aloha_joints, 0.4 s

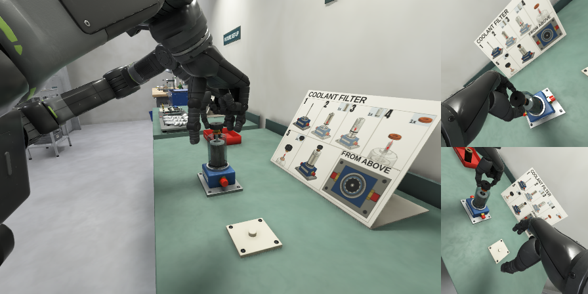R joints 123 44 -80 94 95 -80 24, 540 -153 1089, 0 0 -100, 86 50 0, 83, tips 15 -3 125, 24 96 126, 6 96 125, -10 40 66, -21 39 60. L joints 121 26 -88 84 77 -84 58, 607 91 1045, 0 0 -100, -100 0 0, 25, tips 17 -19 125, 15 -74 126, 6 -44 70, -10 -41 63, -22 -41 57. Torso joints 181. Camera 440 -517 1183, 27 91 -32, 96 -29 -3
[2.112, 0.459, -1.528, 1.464, 1.336, -1.469, 1.011, 0.26, 0.017, -0.019, 0.125, 0.015, -0.074, 0.126, 0.006, -0.044, 0.070, -0.010, -0.041, 0.063, -0.022, -0.041, 0.057, 2.145, 0.762, -1.398, 1.638, 1.654, -1.396, 0.417, 0.87, 0.015, -0.003, 0.125, 0.024, 0.096, 0.126, 0.006, 0.096, 0.125, -0.010, 0.040, 0.066, -0.021, 0.039, 0.060, 0.181]

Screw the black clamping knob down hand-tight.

[2.112, 0.459, -1.527, 1.464, 1.336, -1.469, 1.011, 0.08, 0.012, -0.035, 0.122, 0.018, -0.058, 0.123, 0.006, -0.044, 0.070, -0.010, -0.041, 0.063, -0.022, -0.041, 0.057, 2.145, 0.762, -1.398, 1.638, 1.654, -1.396, 0.417, 0.87, 0.016, -0.002, 0.125, 0.024, 0.096, 0.126, 0.006, 0.096, 0.125, -0.010, 0.040, 0.065, -0.021, 0.039, 0.059, 0.181]
